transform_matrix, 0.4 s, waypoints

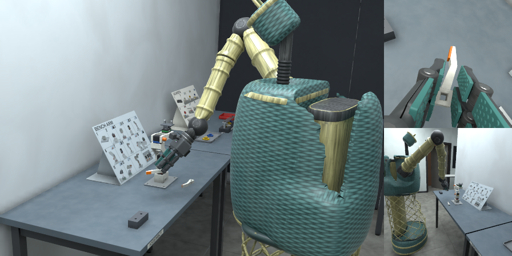R 584 -36 151, 38 59 -72, 85 -53 1, 19. Base. Camera -513 1289 764, 56 -79 -25, -81 -59 3
matrix: 0.373 0.848 0.377 0.584 0.613 -0.530 0.586 -0.036 0.697 0.012 -0.717 0.151; gripper: 0.019
base: 0.000 0.000 0.000

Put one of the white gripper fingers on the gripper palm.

matrix: 0.068 0.995 0.079 0.555 0.717 -0.104 0.689 -0.035 0.694 0.010 -0.720 0.192; gripper: 0.000
